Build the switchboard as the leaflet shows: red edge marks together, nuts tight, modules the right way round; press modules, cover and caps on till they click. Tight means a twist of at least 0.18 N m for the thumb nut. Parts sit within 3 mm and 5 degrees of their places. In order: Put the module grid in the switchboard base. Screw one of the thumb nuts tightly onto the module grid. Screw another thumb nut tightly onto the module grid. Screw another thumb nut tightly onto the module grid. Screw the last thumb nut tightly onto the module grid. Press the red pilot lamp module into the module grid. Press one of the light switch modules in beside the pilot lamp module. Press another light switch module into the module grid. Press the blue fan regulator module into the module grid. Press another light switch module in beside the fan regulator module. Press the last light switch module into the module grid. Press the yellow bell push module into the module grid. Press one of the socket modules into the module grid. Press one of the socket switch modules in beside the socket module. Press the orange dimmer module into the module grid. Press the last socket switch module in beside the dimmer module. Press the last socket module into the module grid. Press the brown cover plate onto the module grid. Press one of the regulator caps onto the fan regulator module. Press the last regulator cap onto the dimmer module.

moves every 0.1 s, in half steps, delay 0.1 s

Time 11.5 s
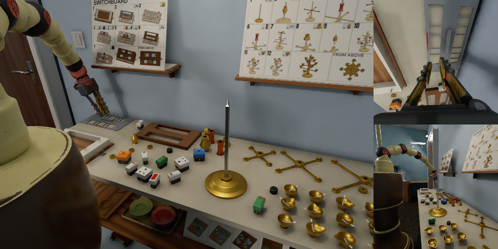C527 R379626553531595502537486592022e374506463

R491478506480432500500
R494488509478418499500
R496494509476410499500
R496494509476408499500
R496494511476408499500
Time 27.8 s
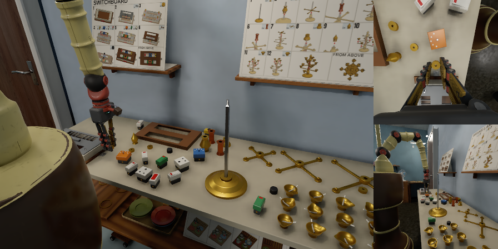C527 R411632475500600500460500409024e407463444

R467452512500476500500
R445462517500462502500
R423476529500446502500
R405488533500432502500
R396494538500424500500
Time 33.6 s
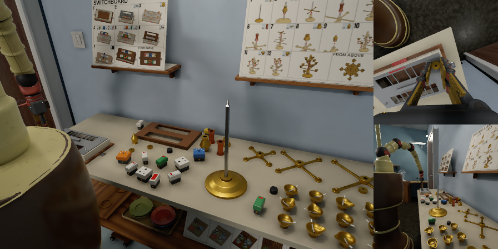C527 R328633504500600500438500579024e353479447

R496496499500626500500
R498496500502624500500
R498498500502616500500
R498498500502576502500
R498498500502532502500
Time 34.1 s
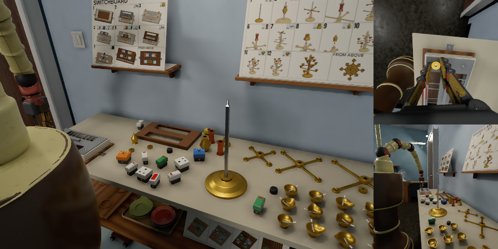C527 R327633504501600500541500591024e353479447

hold
hold
R498498500500498500514
R498498500500498500510
hold
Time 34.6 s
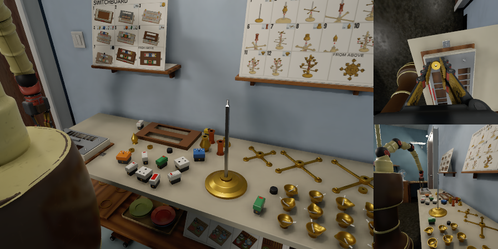C527 R327633504500600500554500584024e353479447

Re494500511
hold
R501496496
R501494496502492500500
R503494496502452500500
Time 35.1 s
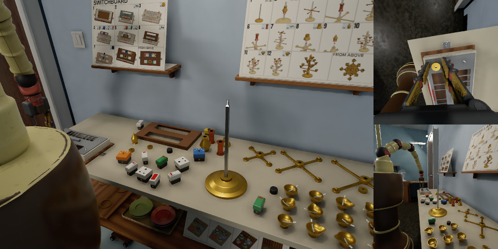C527 R327634504500600500553500585034e353479448

R503494496500406500500
R502494498500382500500
R500496498500376500500
R501498496500374500500
R501496496498374500500
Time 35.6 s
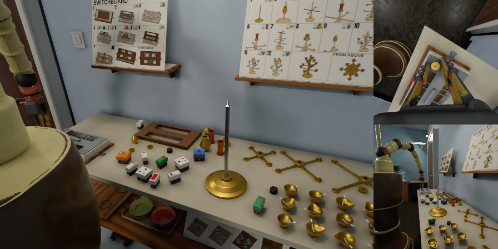C527 R327633504500600500480500598034e353478447

R502496498498374500500
R502496498500374500500
R502496498500374500500
R500494498500374500500
R500496498500374500500
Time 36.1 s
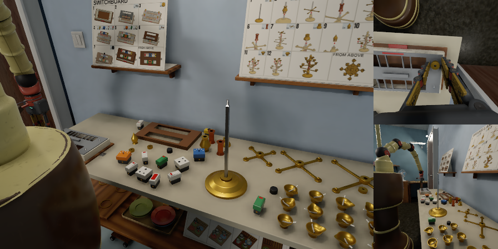C527 R327633504500600500403500524034e353478447

R501498496500374500500
R503496496500374500500
R502496498500374500500
R502496498500374500500
R500496498500374500500
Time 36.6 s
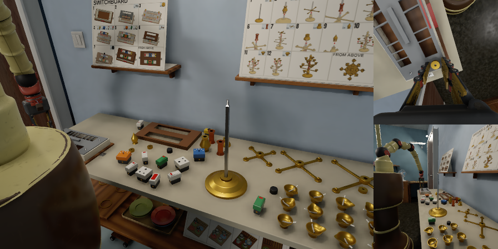C527 R328633504500600500445500416034e353479447

R500496498500374500500
R500496498500374500500
R501496496500374500500
R501494496500374500500
R501494496500374500500
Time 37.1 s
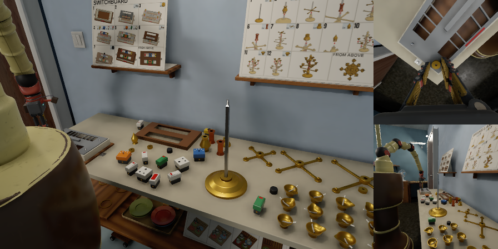C527 R327633504500600500542500409034e353479447

R502494498500374500500
R502496498500376500500
R502496498500386500481
R500496498500426500500
R500494498500470500500
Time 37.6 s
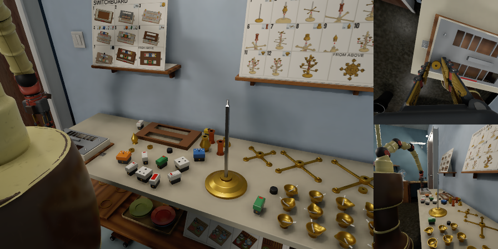C527 R327633504500600500600500503034e353479447

hold
hold
R500496498
hold
hold
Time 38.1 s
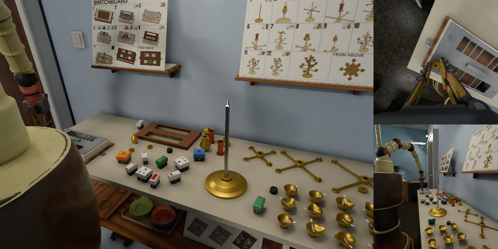C527 R327633504501600500600499508024e353479447

R500496498500508502500
R500496498502548502500
R500496498502594500500
R500496498500620500500
R500496498500626500500
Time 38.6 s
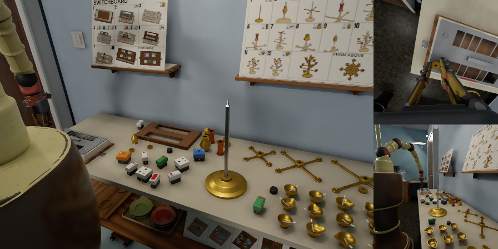C527 R328633504500600500594500465024e353479447

R500496498500626500500
R498496498500626500500
R499496496500626500500
R499496496502626500500
R498496498502626500500
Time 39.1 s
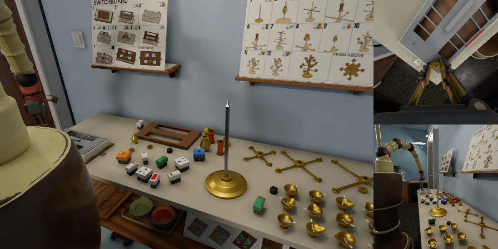C527 R328633504501600500521500402024e353479447

R498496498500628502500
R498496498500628502500
R498496498502626502500
R498496498502626500500
R498496498502628500500
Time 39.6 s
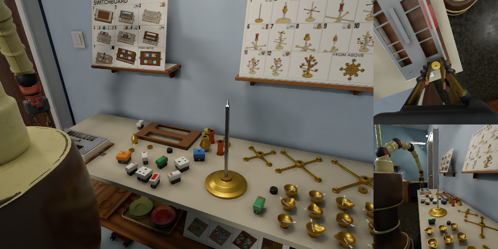C527 R328633504501600500421500438024e353479447

R498496500500628500500
R498496500500626502500
R498496500502626502500
R498496500502626500500
R498496500502628500500
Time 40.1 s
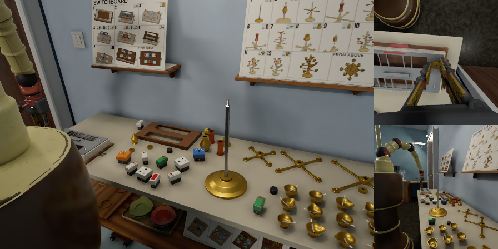C527 R328633504500600499416501554024e353479447

R498496498502628500500
R498496498502626500500
R498496498502626500500
R498496498502626500500
R500496500502616500500
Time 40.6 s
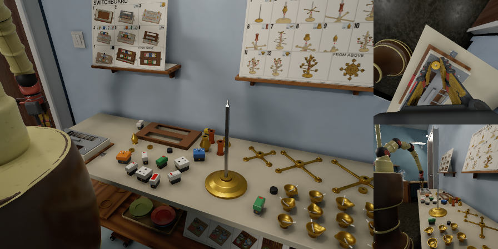C527 R328633504501600499501501600024e353479447

R500496498502576500500
Re494502519
hold
hold
R500496498500500500515
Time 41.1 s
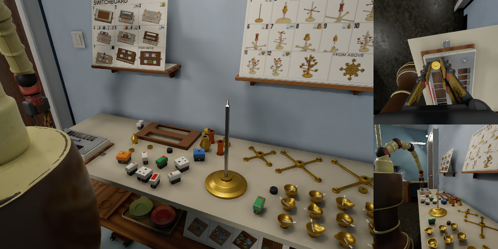C527 R327633504500600500553500585024e353479447

R500496498500500500510
hold
R500496498
hold
hold
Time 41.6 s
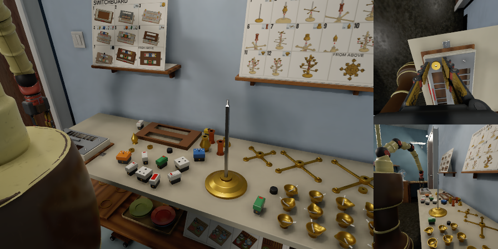C527 R327633504500600500553500585034e353479447

R503496496502492500500
R502496498502452500500
R500496498500406500500
R500496498500382500500
R501498496500376500500
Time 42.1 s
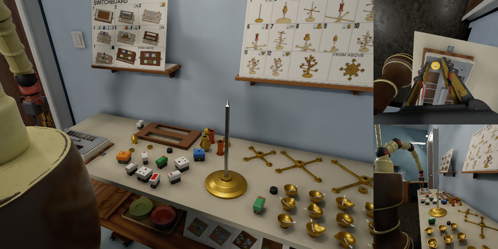C527 R327633504500600500513500599034e353479447

R503496496500374500500
R501496496498374500500
R500496498498374500500
R500496498500374500500
R500496498500374502500
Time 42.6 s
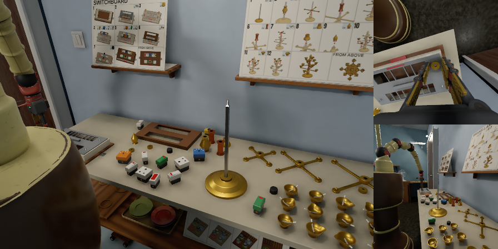C527 R327633504500600500416501555034e353479447

R502496498500374500500
R503496496500374500500
R501496496500374500500
R500496498500374500500
R502496498500374500500
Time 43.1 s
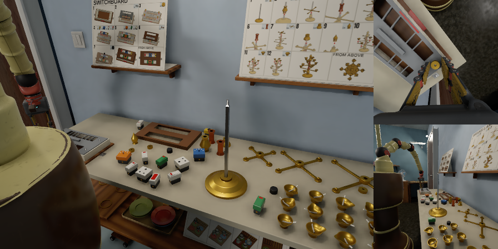C527 R327633504500600500414500448034e353479447

R502496498500374500500
R500496498500374500500
R500496498500374500500
R500494498500374500500
R502494498500374500500
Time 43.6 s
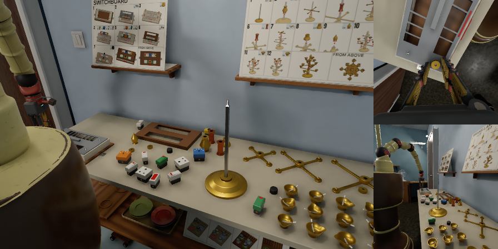C527 R328633504501600500509500400034e353479447

R502494498500374500500
R503496496500374502500
R500496498500376502500
R501498496500376500500
R501498496500384500481
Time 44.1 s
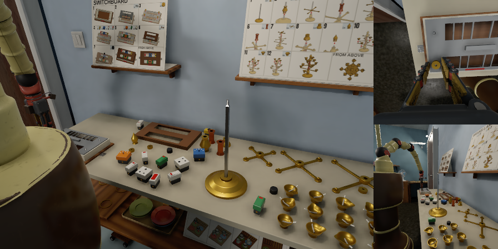C527 R327633504500600500593500465034e354479447

R501498496500426500500
R500496498502470500500
hold
R503496496500500500500
hold
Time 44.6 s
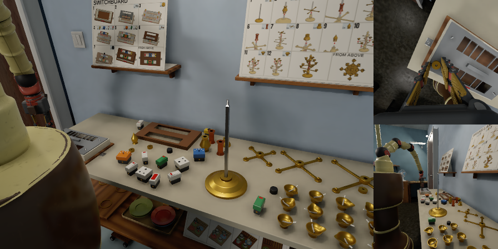C527 R327633504500600500600500508026e353479447

hold
R500496498
R500496498500508500500
R500496498500548500500
R500496498502594500500
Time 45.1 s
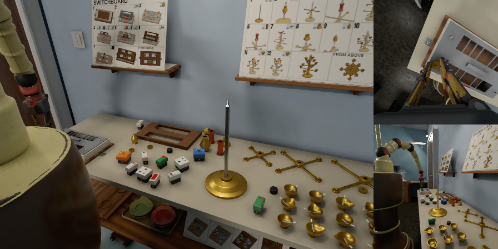C527 R328633504501600500600499503024e353479447

R500496498502620500500
R500496498500624500500
R500496498500626500500
R500496498500626500500
R500496498500626500500
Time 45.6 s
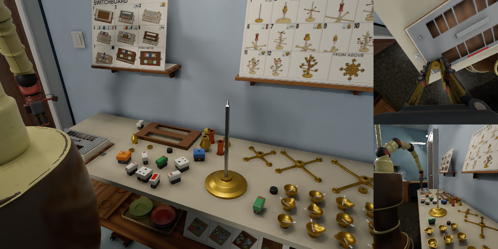C527 R328633504501600500542500409024e353479447

R500496498500626500500
R500496498502626500500
R500496498502626500500
R500496498502626500500
R500496498500626502500
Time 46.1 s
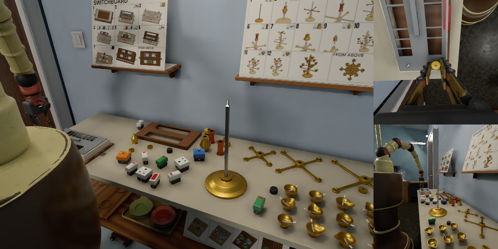C527 R328633504501600500446500416024e353479447

R500496498502626500500
R500496498502626500500
R500496498502626500500
R500496498500626502500
R500496498500626502500
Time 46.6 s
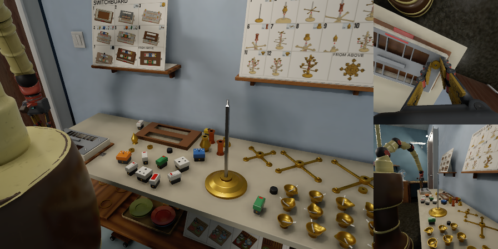C527 R328634504501600500401501512024e353479446

R498496498502626500500
R498496498502626500500
R498494498502626500500
R500494498500626502500
R500494498502626502500
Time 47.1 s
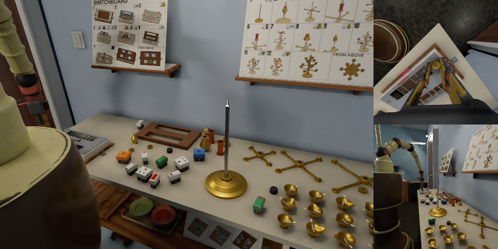C527 R328634504500600499478501598024e354480446

R500494498502626500500
R500496498500616500500
R500496498500574500500
R500496498502530500500
hold
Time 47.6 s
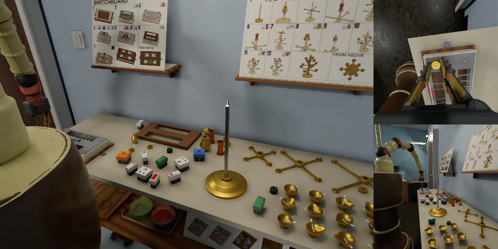C527 R328634504500600500553500585024e354480446

hold
R500496498500500500514
R500496500500500500510
hold
hold
hold
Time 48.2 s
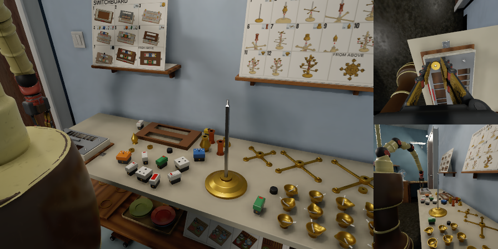C527 R327634504500600500554500584032e354480446

hold
R501496496500492500500
R501496496500452500500
R501496496500406500500
R500496498500380500500
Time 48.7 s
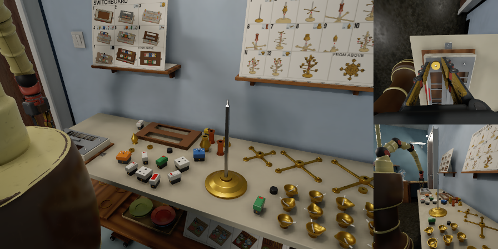C527 R327634504500600500534500594034e353480446

R500496498500376500500
R502496498500374500500
R503496496500374502500
R503496496500374502500
R502496498500374500500
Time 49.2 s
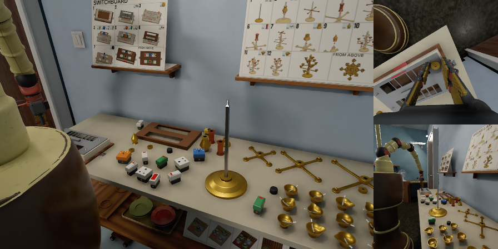C527 R328634504500600500423500564034e354480446

R500496498500374500500
R500496498500374500500
R500496498500374500500
R502496498500374500500
R503496496500374500500
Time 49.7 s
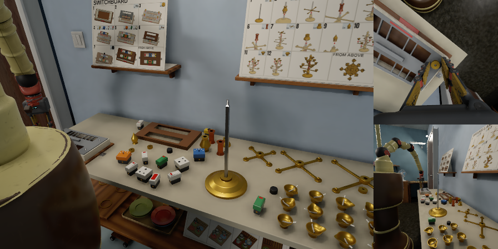C527 R328634504500600500405500469034e354480446

R503496496500374500500
R501496496500374500500
R500496498500374500500
R500496498500376500500
R500496498500376500500
